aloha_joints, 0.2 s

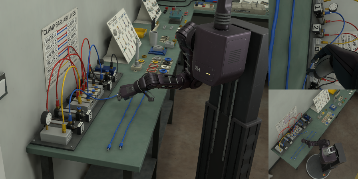R joints -31 13 13 135 -24 -70 -2, 277 -373 65, -10 -67 -74, 98 -17 2, 10, tips 13 23 104, 13 55 105, 6 36 62, -8 34 55, -18 32 50. Torso joints 772. Base. Camera 1131 990 924, -50 -74 -45, -84 55 3
[-0.544, 0.227, 0.231, 2.350, -0.427, -1.218, -0.039, 0.13, 0.013, 0.023, 0.104, 0.013, 0.055, 0.105, 0.006, 0.036, 0.062, -0.008, 0.034, 0.055, -0.018, 0.032, 0.050, 0.772, 0.000, 0.000, 0.000]

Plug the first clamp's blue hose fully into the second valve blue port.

[-0.533, 0.235, 0.409, 2.294, -0.396, -1.296, -0.045, 0.13, 0.013, 0.023, 0.104, 0.013, 0.056, 0.106, 0.005, 0.037, 0.062, -0.008, 0.034, 0.056, -0.018, 0.032, 0.050, 0.772, 0.000, 0.000, 0.000]
